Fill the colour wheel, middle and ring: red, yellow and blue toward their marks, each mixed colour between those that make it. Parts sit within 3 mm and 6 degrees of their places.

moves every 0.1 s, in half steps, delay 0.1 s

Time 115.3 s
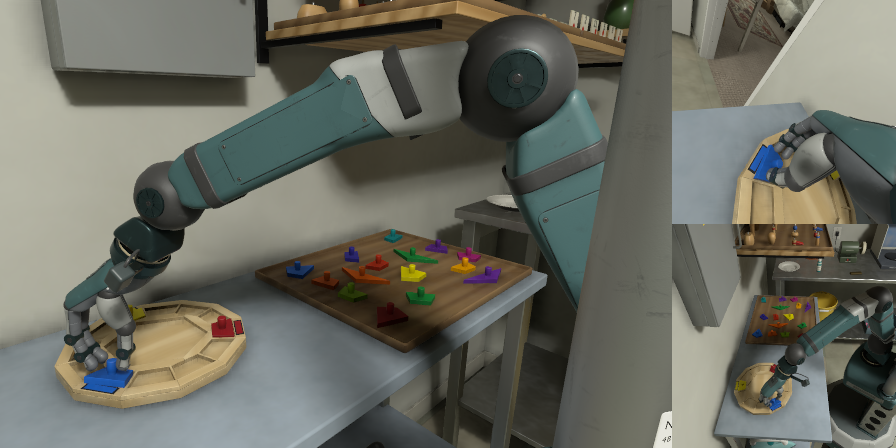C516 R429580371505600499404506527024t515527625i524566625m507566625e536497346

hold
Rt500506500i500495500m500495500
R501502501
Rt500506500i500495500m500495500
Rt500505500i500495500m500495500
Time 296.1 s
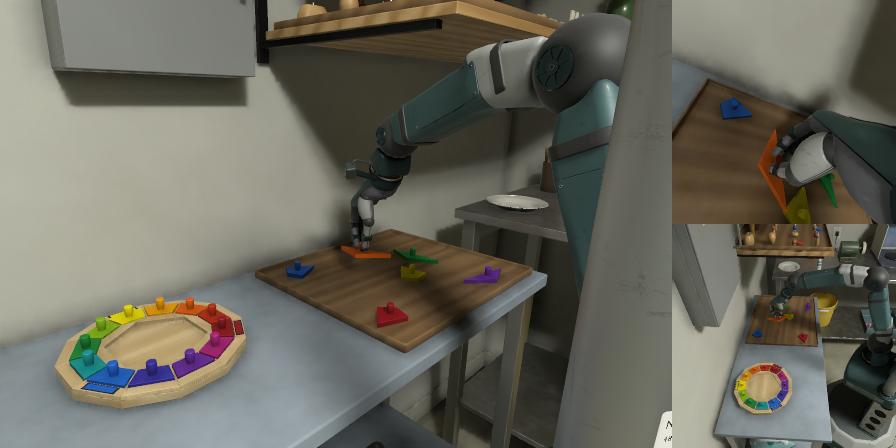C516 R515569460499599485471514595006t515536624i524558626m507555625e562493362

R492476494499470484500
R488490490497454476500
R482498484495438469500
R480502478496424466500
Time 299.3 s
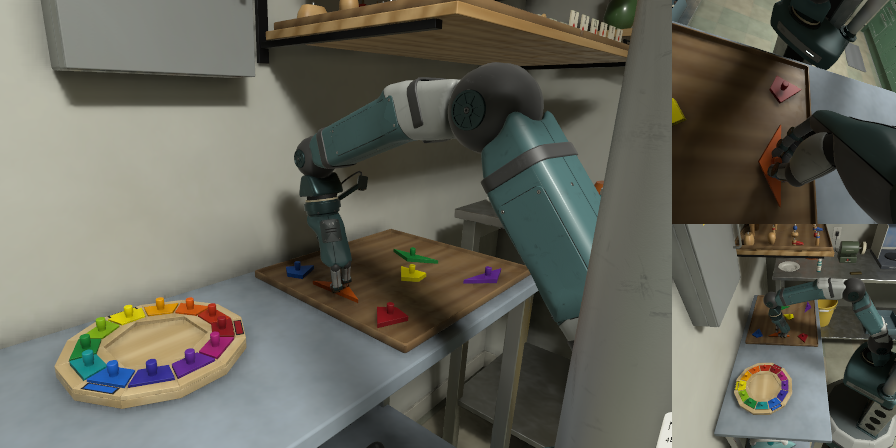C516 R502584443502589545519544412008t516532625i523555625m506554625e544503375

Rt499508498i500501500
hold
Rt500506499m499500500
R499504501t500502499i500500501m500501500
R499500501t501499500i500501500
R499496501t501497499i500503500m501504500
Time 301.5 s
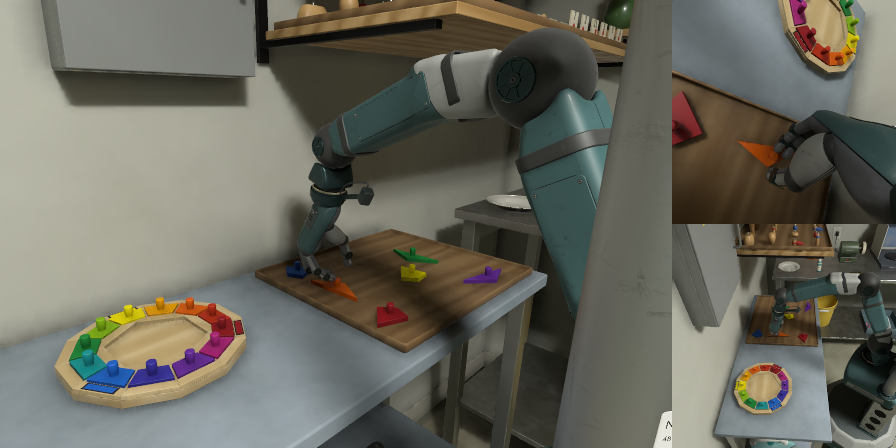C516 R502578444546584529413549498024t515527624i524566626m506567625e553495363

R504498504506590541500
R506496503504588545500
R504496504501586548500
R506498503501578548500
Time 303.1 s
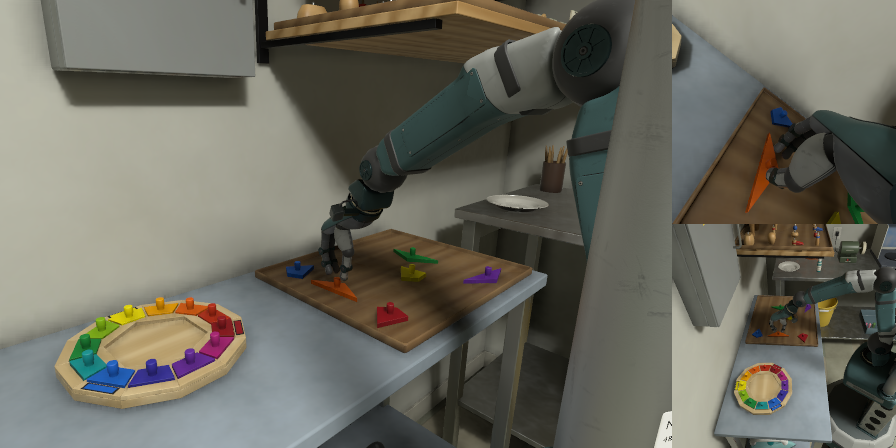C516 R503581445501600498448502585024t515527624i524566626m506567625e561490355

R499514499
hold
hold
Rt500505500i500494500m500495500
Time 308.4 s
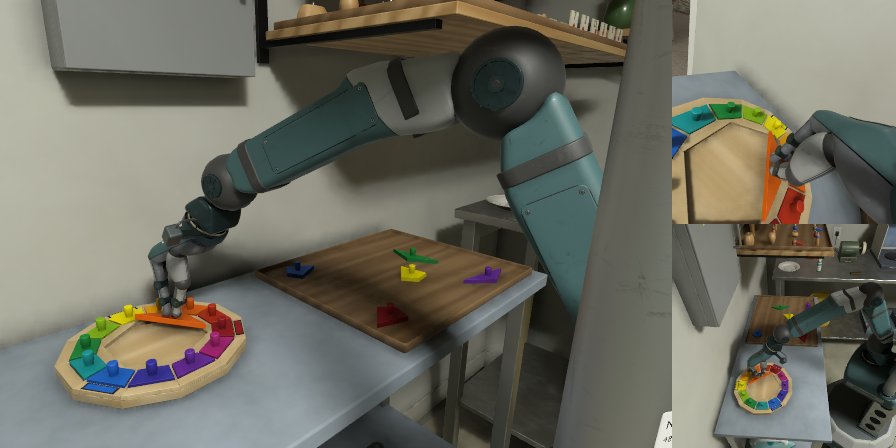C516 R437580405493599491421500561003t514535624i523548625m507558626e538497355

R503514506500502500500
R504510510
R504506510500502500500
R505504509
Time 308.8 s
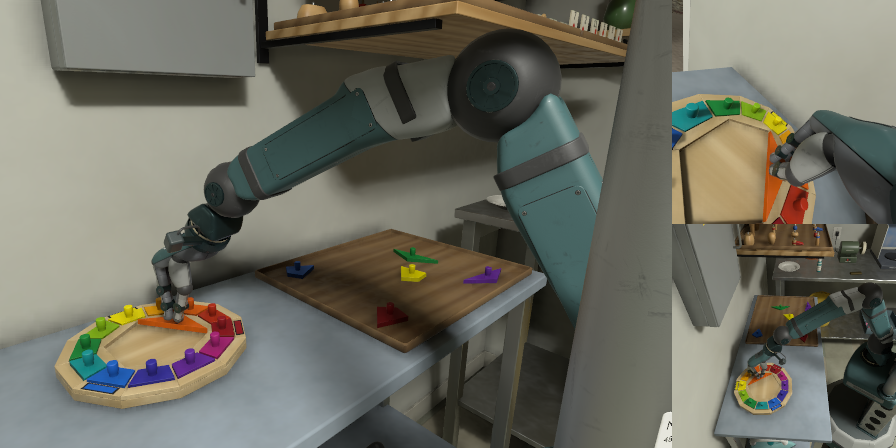C516 R437581406493599491421500562003t515535624i523548625m507557626e538498355

R504506507
R503508506
R501510504
R500510503
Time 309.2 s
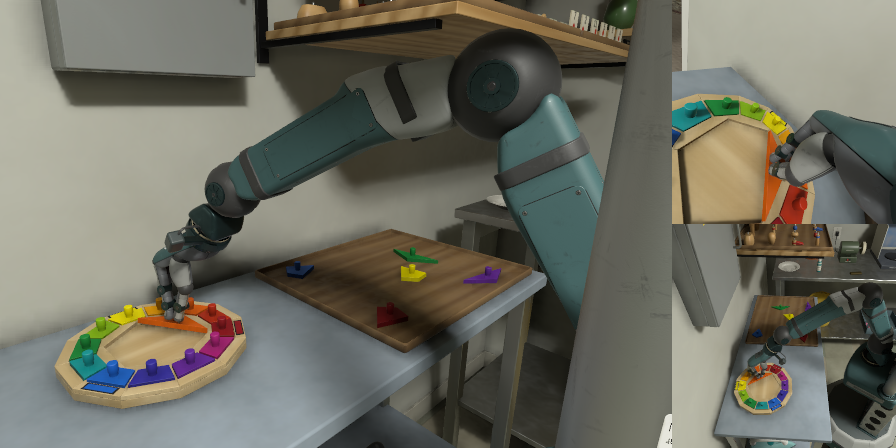C516 R438581406493599491422500562003t515535624i523548625m507557626e538498355

hold
hold
hold
Rt499503499i500502500m500498499
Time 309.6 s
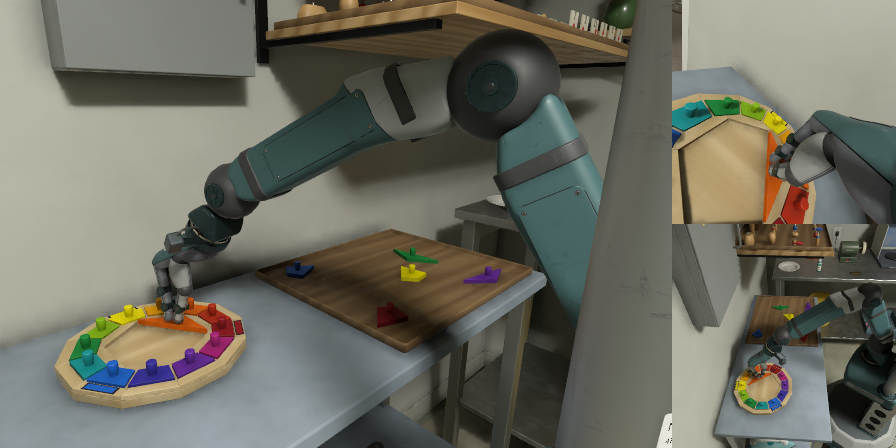C516 R437582406493599491422500562003t515534625i523548625m507557626e538498355

Rt500501500i500501500m500499500
R501506504t500498500i500503501m500502500
Rt500496500i501508502m500505500
R503506503t500493499i501515501m500509500
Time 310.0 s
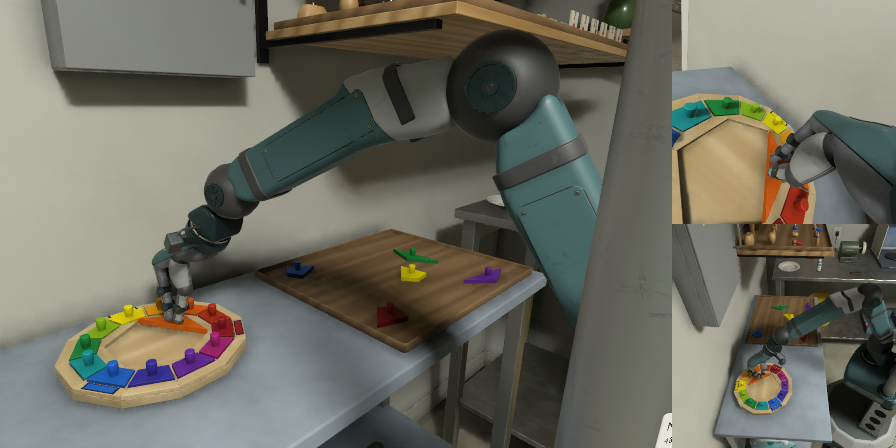C516 R437582406493599491422500562007t516532625i523549625m507558625e538498355

Rt499493499i502517499m500509500
Rt499497500i501516497m499508500
Rt500502500i500507499
R500500500t500504500i499500501
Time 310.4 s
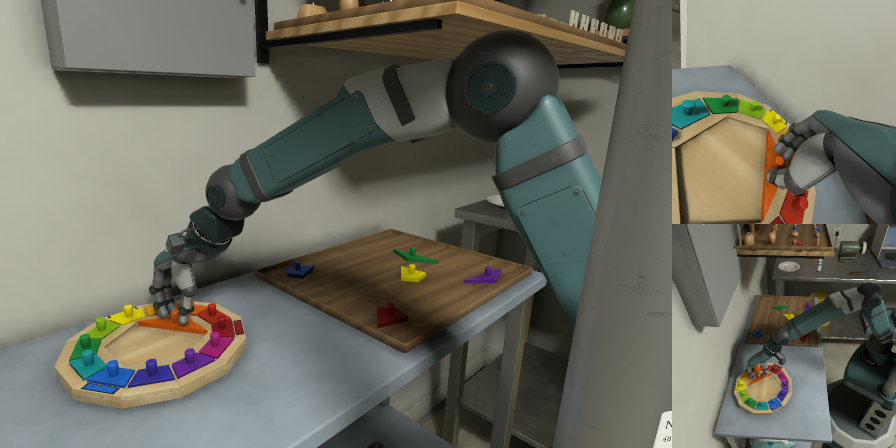C516 R438582407493599491422500562025t515526624i524566624m506566625e538498356

R499496499i500499501m500499501
R499486499t500501500m500499500
R499468501t500504500
R501452504
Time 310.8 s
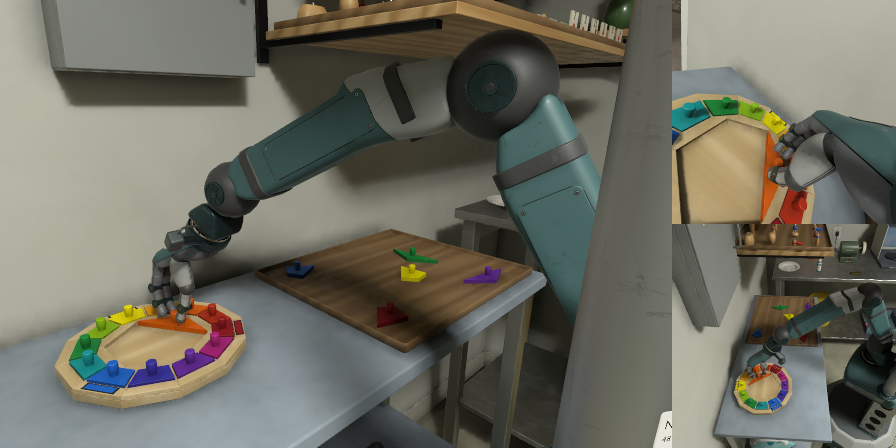C516 R438581407493599491422500562022t515529624i524566625m506567625e538498355

R505444506500502500500t500501500
R508454506t500496500
Rt500495500
R501494501
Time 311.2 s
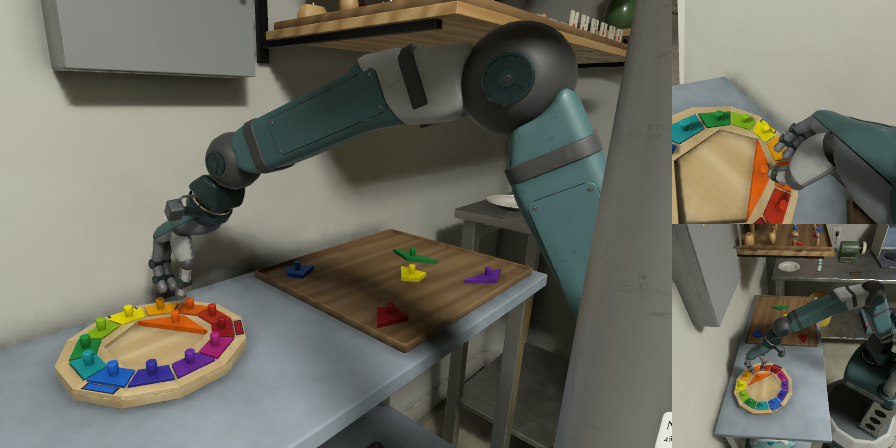C516 R439571408493599491422500563023t515529624i524566625m506567625e541496354

hold
hold
R510502510500502500500
R525502521500504500500
R552502539500510497500
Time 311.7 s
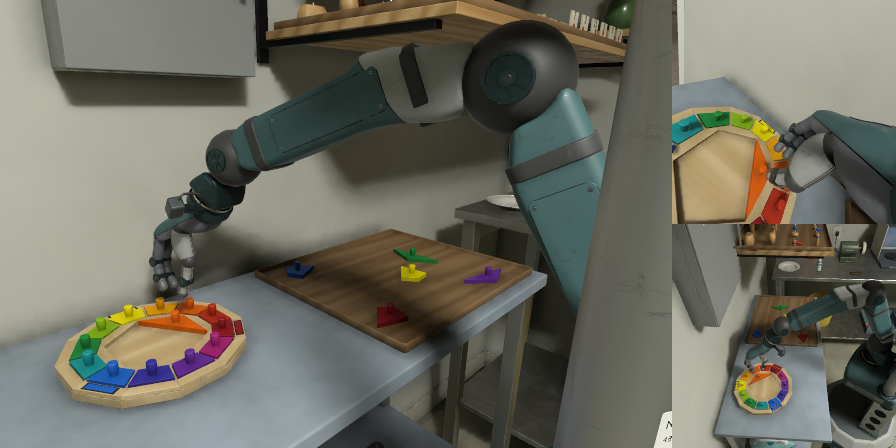C516 R440571409493599491423500564024t515527624i524566625m506567625e542496354

R579500555500514497500
R601504573500518494500
R613504583500522494500
R619506589499524493500
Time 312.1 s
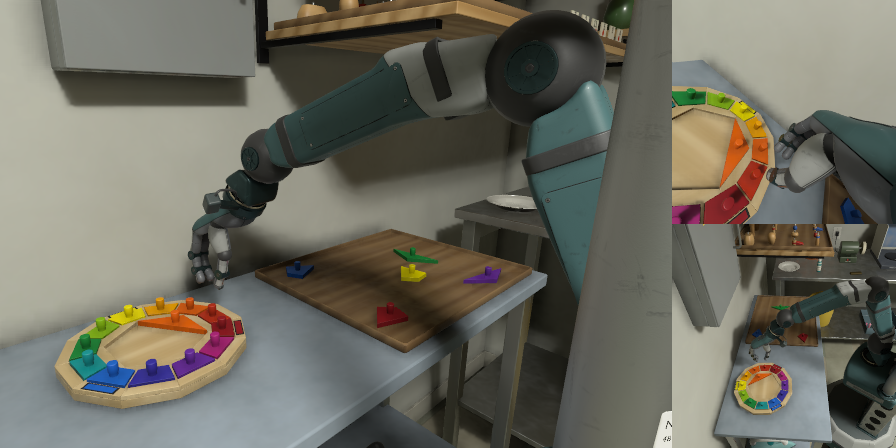C516 R456572420494600492430502571024t515527624i524566625m506567625e549493355

R621506592499524493500
R621500595499524493500
R624494598499524493500
R628494596499524493500
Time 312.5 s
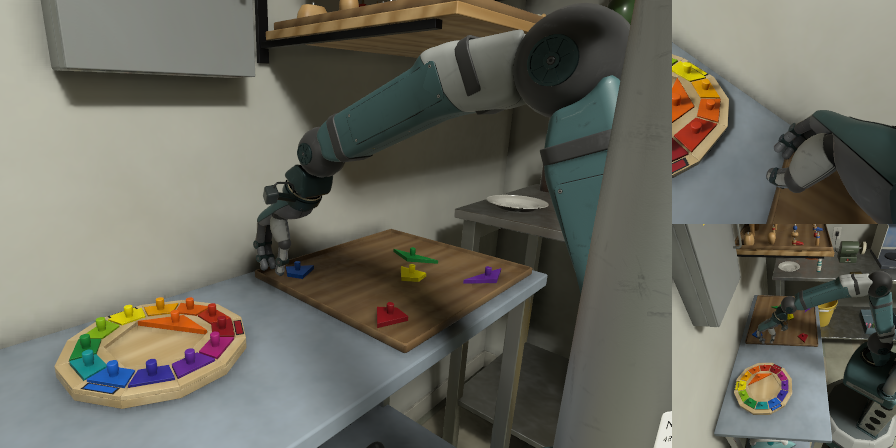C516 R479572438497600492444505582024t515527624i524566625m506567625e556492357

R630498595499526493500
R628500596499526493500
R625500599499524493500
R627498598497524494500
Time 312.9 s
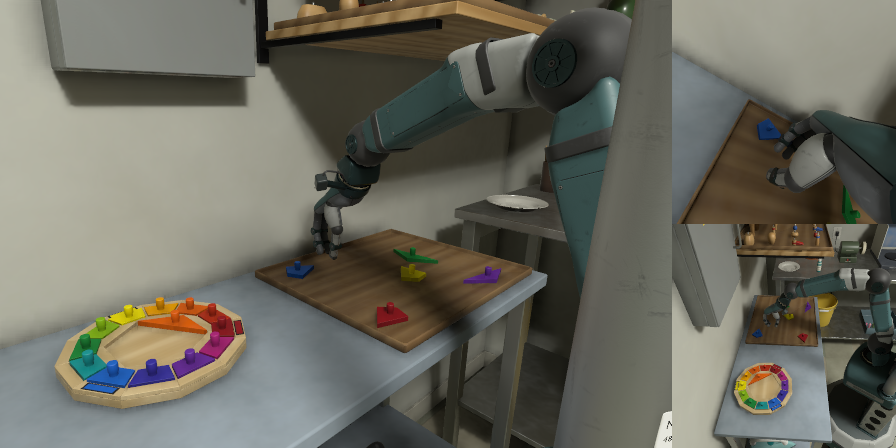C516 R501572454499600491457508590024t515527624i524566625m506567625e559492361

R627496595497524494500
R627492595497522494500
R624492595499520496500
R614498587499518496500
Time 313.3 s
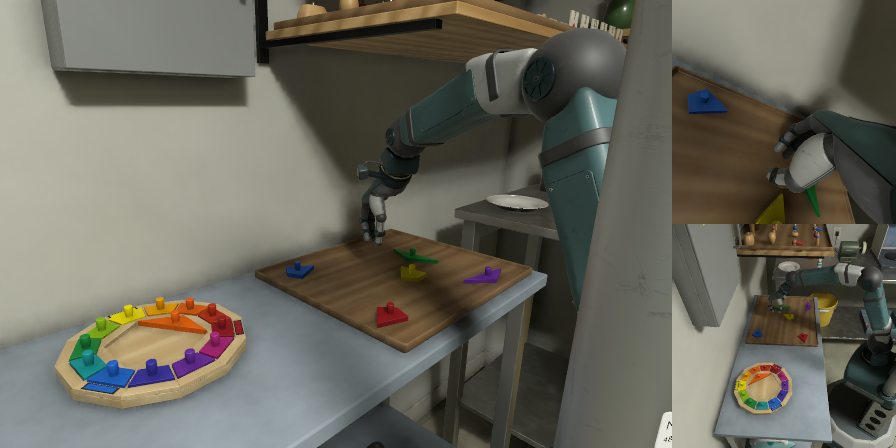C516 R528571475501599488475512596024t515527624i524566625m506567625e563497373

R599504574497516497500
R572506553497512497500
R547502533
R525500515501502499500
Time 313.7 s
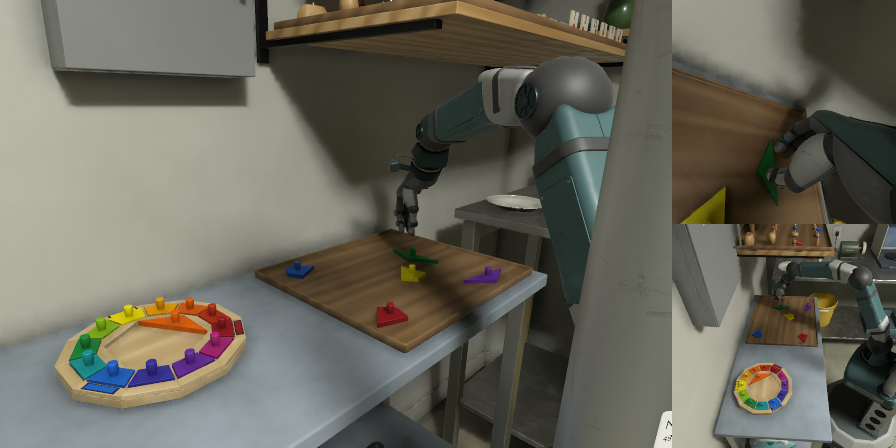C516 R545571488502599486485514598024t515527624i524566625m506567625e566502382

R511500506
hold
hold
hold
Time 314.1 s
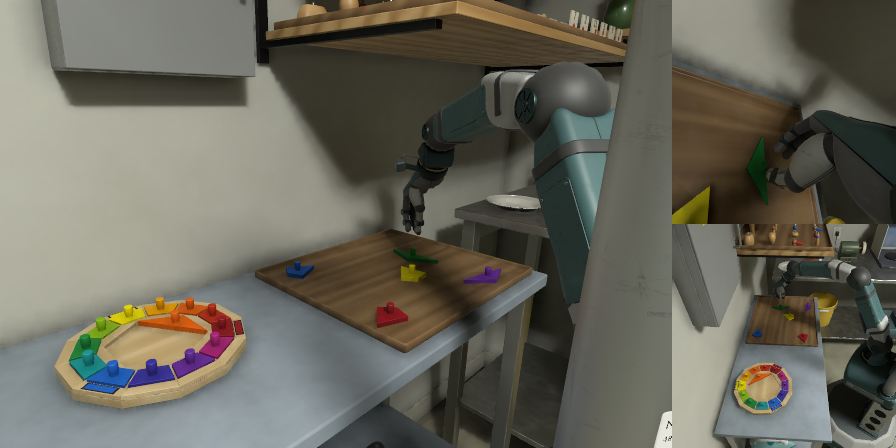C516 R547571490502599486485514598024t515527624i524566625m506567625e566502382

hold
R500522497
R500544497
R499552499
R497544500
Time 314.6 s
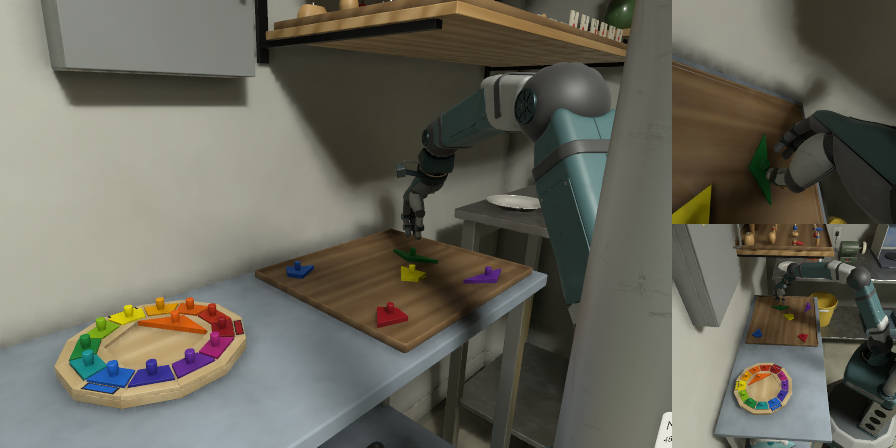C516 R547577489502599486485514598024t515527624i524566625m506567625e566502383

R499534499
R500528497
hold
R500506500
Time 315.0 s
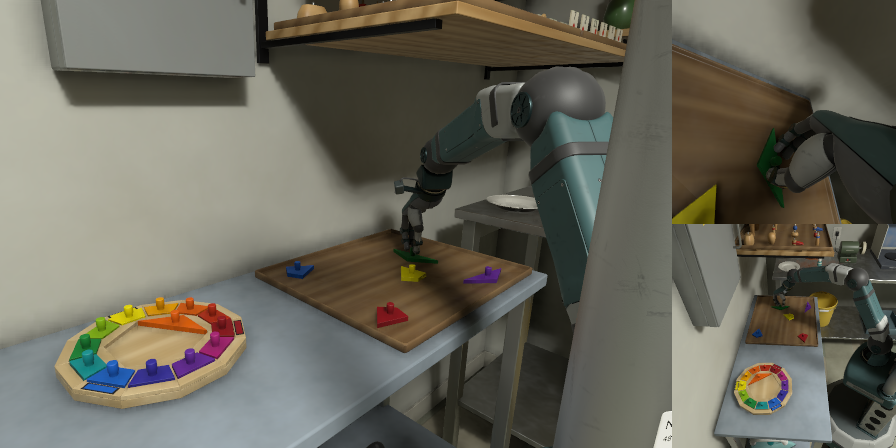C516 R547583489502599486485514598024t515527624i524566625m506567625e566503384

hold
Rt500505500i500496500m500496500
hold
Ri500496500m501496500
Rt500504500i500495500m501496500
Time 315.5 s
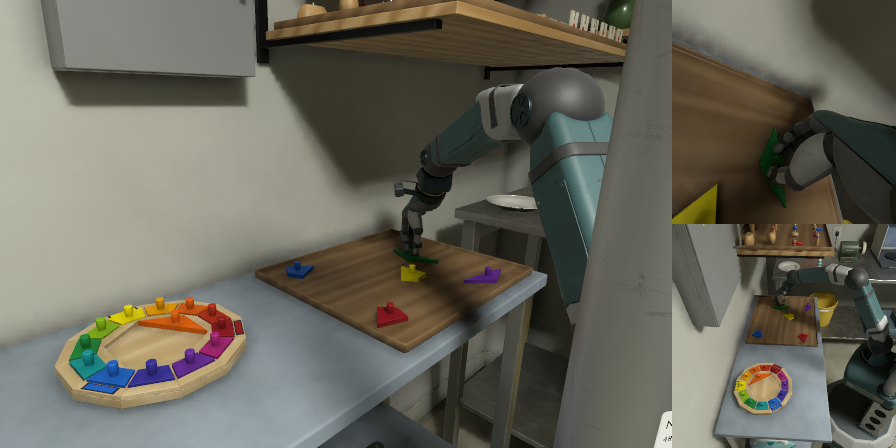C516 R547584489502599486485514598017t515531624i524563625m506563625e566503384

Rt500504500m500496500
Ri500495500m500496500
Rt500504500i499495500m500496500
Rt500504500i499495500m500496500
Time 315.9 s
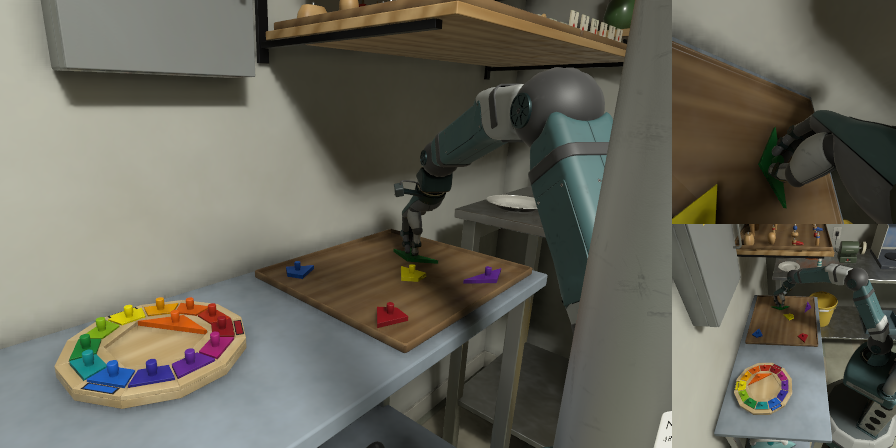C516 R547584489502599486485514598009t515535624i524558626m507559625e566503384

Rt500501500i499499500m499500500
Rt500504498i499498499m500499499
hold
Rt501506499i500496499m500497500
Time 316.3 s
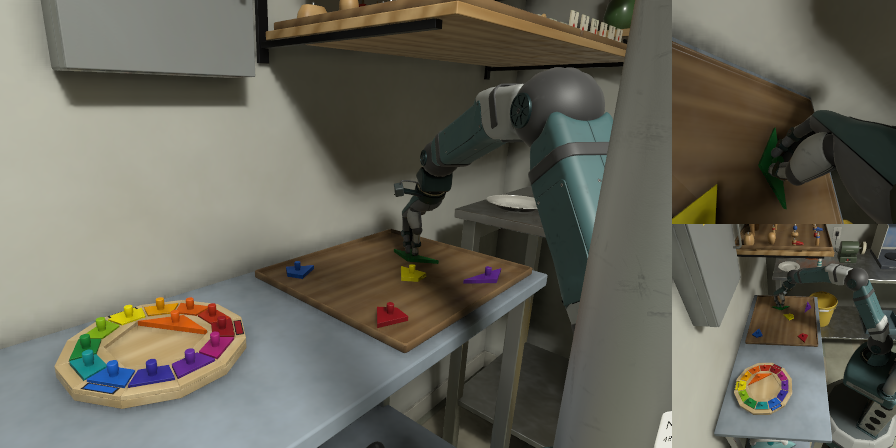C516 R547584489502599486485514598007t515535625i524557626m506558625e566503384

R499498499t501505499m500498500
R499490499
R499480499
R500466500
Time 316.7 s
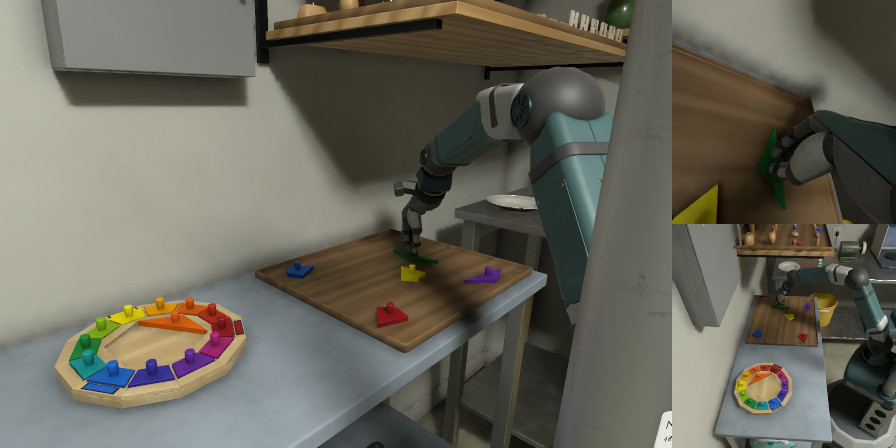C516 R547583489502599486485514598006t515536624i524556626m507557626e566503384

R500460500
R499458501
R500470500
hold
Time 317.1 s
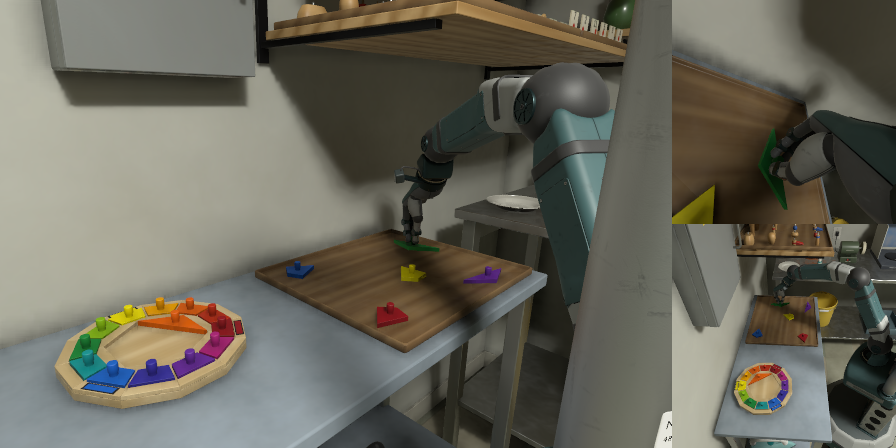C516 R546575489502599487485514598006t515536624i524556626m507557626e566502382

R500496500
hold
hold
R500490500
R499478499
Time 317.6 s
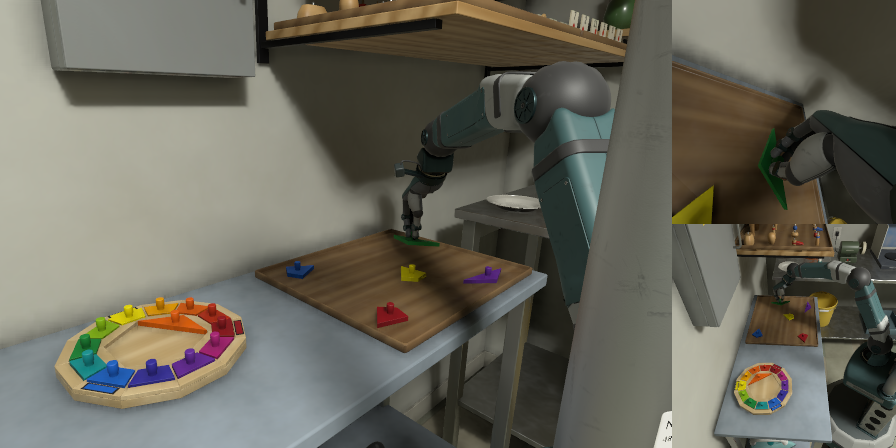C516 R546574489502599486485514598006t515536624i524556626m507557626e566502382

R495466494497506503500
R486464488493512507500
R473476476488526514500m500497499
R457488463481540521500
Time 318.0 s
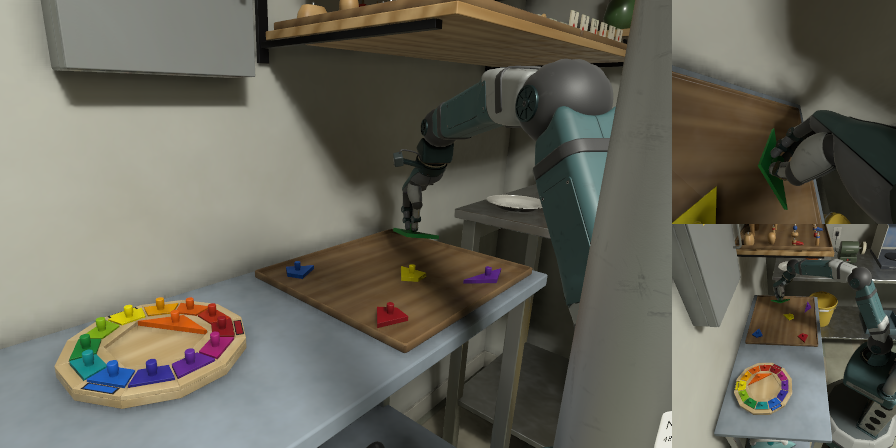C516 R545568488499599484489516598006t515536624i524556626m507557626e566501381

R442500453472554523500
R431504447468564524500
R426506441465568521500
R424504437467570517500
